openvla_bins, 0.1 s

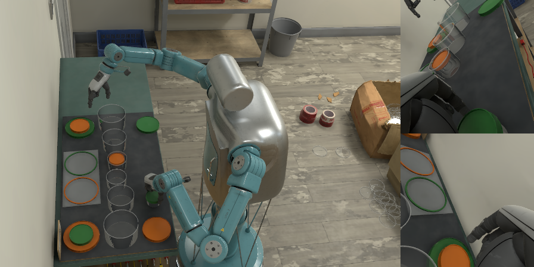R -442 -143 2043, -10 71 69, -69 45 -56, 55, tips 15 -1 124, 15 95 126, 6 43 74. L -185 239 1837, -11 71 69, 65 58 -49, 41, tips 15 -6 125, 15 -78 125, 6 -45 63. Base. Camera 1515, 10 -72 -69

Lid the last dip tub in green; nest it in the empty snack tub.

122 132 130 128 128 128 158 128 124 128 128 132 128 128 128 128 129 126 125 128 128 128 68 128 128 128 128 128 128 128 128 128 128 128 128
